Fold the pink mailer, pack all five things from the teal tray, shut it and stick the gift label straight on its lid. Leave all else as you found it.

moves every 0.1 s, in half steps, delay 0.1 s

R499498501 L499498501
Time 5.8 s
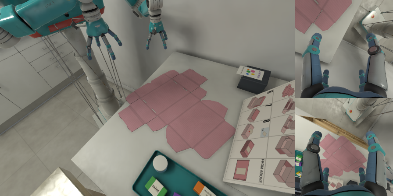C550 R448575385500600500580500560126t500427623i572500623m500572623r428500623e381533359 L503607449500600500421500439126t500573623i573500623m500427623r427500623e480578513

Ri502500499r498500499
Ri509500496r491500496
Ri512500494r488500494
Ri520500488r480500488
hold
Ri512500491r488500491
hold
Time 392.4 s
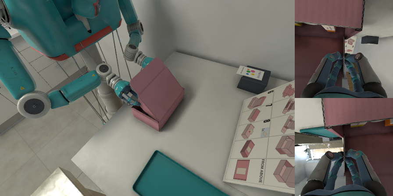C550 R479618345573533440560427533001t500494622i508500622m500508622r494500623e384591331 L509618387579533448514572568001t500507622i507500622m500493623r493500622e469599487

R497504503t499523482i472498477m497469474r536498463 L497510503497502494500
R499498501497500500500t499523482i472498477m497469474r536498463
Rt498523482i472498477m497469474r537498463
Rt498523482i472498478m496469474r537498463
Rt499513492i484499490m498482489r522499484
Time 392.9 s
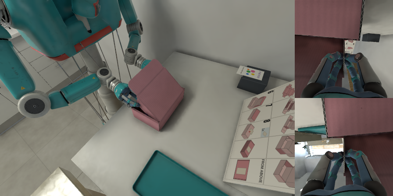C550 R478620345574529440558427536003t500493623i509500622m500509623r493500624e383592332 L509620388580529447518573566001t500507622i507500622m500493623r493500622e469599488

Rt500501500i499500500m500499500r501500500
Rt500499500i502500500m500501500r499500500
Rt500498500i503500500m500503500r497500500
Rt500497499i504500499m500504499r497500499
Rt500492499i508500500m500508499r490500499
Rt500486500i513500501m500513500r485500499
Rt500486500i509500501m500509501r485500499
Rt500489500i505500501r492500500
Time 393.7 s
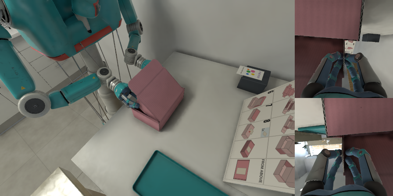C550 R478620345574529439558427536024t500481622i519500622m500518622r482500622e384592332 L509620388580529447518573566001t500507622i507500622m500493623r493500622e469599488

Rt500493500r498500501
Rt500500501r502500501
Rt500504500 Lt499478483i468500472m499535466
R493496504t500505500
R481492515 Lm499535466
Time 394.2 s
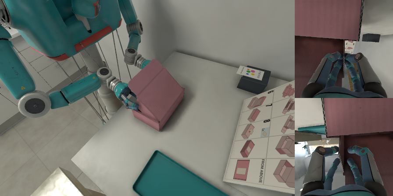C550 R478620346574529439558427536032t500477623i522500623m500521623r478500623e383592332 L509620388580529447518573566001t500507622i507500622m500493623r493500622e469599488

R467486520 Lm499535466
R454482518 Lm499535466
R449482498t500501500e463496483 Lm499535466r534500468
R455488468e460484466 Lm499535466
R460492450m500501500e458478457 Lm499535466
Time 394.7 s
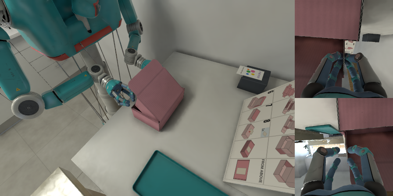C550 R467617347574529440558427536030t500478623i522500623m500521623r478500623e377592331 L509620388580529447518573566001t500507622i507500622m500493623r493500622e469599488

R461492446e457474456 Lt499478483m499535466
R468482453507498507500t500497500i503500500m500503500r497500500 Lt499478483m499535466
R480464469515494516500m500503500 Lt499478483m499535466
R491452484519490523500t500495500i505500500m500505500r494500500 Lt499478483m499535466
R498450491520490525500i504500500r496500500 Lt499478483m499535466
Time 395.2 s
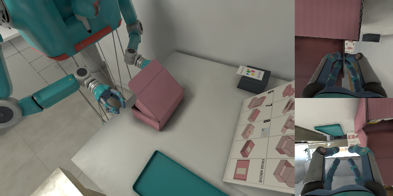C550 R459612336573539444563429533035t500476623i524500623m500524623r476500623e367585319 L509620388580529447518573566001t500507622i507500622m500493623r493500622e469599488

R503450494520490525500t500495500i506500500m500506500r494500500 Lt499478483m499535466
R504448496521490526500t500496500 Lt499478483m499535466
R504448496523490528500t500494500i506500500m500506500r494500500e533458459 Lt499478483m499535466
R503452497521490526500e534456460 Lt499478483m499535466
R507458502521492526500t500494500i506500500m500506500r494500500e540462469 Lt499478483m499535466
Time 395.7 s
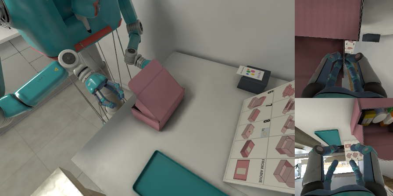C550 R460599335565566462576440526049t500469623i531500623m500531623r469500623e371575308 L509620388580529447518573566001t500507622i507500622m500493623r493500622e469599488

R515464508521492526500m500505500e552472480 Lt499478483m499535466
R529470517521494526500t500493500i507500500m500507500r493500500e567480490 Lt499478483m499535466
R541476525523496528500 Lt499478483m499535466
R550478531521496529500t500493500i508500500m500508500r492500500 Lt499478483m499535466
R551482532521498529500t500495500 Lt499478483m498535466
